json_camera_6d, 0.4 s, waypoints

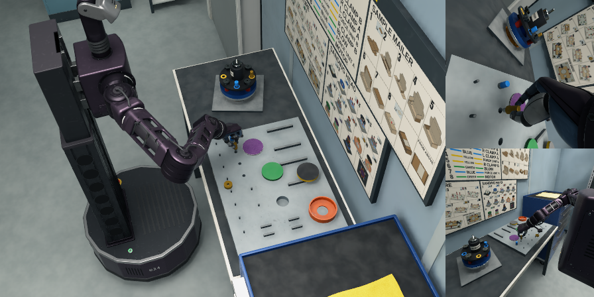R 43 -18 1940, 36 70 62, 50 -70 51, 3, tips 13 28 105, 13 50 105, 6 37 54, -9 35 48, -18 35 44. Base. Camera 1577, -7 -62 -78
{"arm": {"position": [0.043, -0.018, 1.940], "rotation": [-0.789, -0.128, 0.601, 0.501, -0.701, 0.507], "gripper": 0.003, "thumb": [0.013, 0.028, 0.105], "index": [0.013, 0.050, 0.105], "middle": [0.006, 0.037, 0.054], "ring": [-0.009, 0.035, 0.048], "little": [-0.018, 0.035, 0.044]}, "base": [0.000, 0.000, 0.000]}

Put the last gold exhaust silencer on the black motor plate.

{"arm": {"position": [0.032, -0.076, 1.923], "rotation": [-0.796, -0.112, 0.595, 0.486, -0.704, 0.517], "gripper": 0.000, "thumb": [0.013, 0.036, 0.102], "index": [0.014, 0.042, 0.104], "middle": [0.005, 0.037, 0.055], "ring": [-0.009, 0.035, 0.048], "little": [-0.018, 0.035, 0.044]}, "base": [0.000, 0.000, 0.000]}
